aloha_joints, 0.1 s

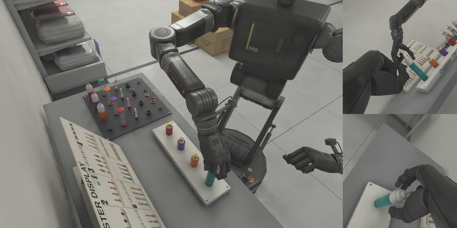R joints 87 16 -93 78 84 -48 2, 537 65 134, 0 -1 -100, 48 88 -1, 42, tips 15 18 125, 24 75 125, 6 75 125, -10 40 66, -21 39 59. L joints 13 82 -50 110 29 38 19, 388 250 117, 55 -57 -61, -25 58 -77, 0, tips 35 -65 102, 21 -42 64, 6 -40 64, -10 -38 59, -22 -37 55. Torso joints 279. Base. Camera 916 159 741, -57 -40 -72, -59 80 2
[0.223, 1.431, -0.881, 1.924, 0.498, 0.671, 0.333, 0.00, 0.035, -0.065, 0.102, 0.021, -0.042, 0.064, 0.006, -0.040, 0.064, -0.010, -0.038, 0.059, -0.022, -0.037, 0.055, 1.524, 0.277, -1.618, 1.369, 1.464, -0.838, 0.043, 0.44, 0.015, 0.018, 0.125, 0.024, 0.075, 0.125, 0.006, 0.075, 0.125, -0.010, 0.040, 0.066, -0.021, 0.039, 0.059, 0.279, 0.000, 0.000, 0.000]

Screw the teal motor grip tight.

[0.223, 1.432, -0.880, 1.924, 0.498, 0.671, 0.333, 0.00, 0.035, -0.065, 0.101, 0.021, -0.042, 0.064, 0.006, -0.040, 0.064, -0.010, -0.038, 0.059, -0.022, -0.037, 0.055, 1.461, 0.226, -1.501, 1.187, 1.739, -0.971, -0.560, 0.44, 0.015, 0.018, 0.125, 0.024, 0.075, 0.125, 0.006, 0.076, 0.125, -0.010, 0.040, 0.066, -0.021, 0.039, 0.059, 0.279, 0.000, 0.000, 0.000]
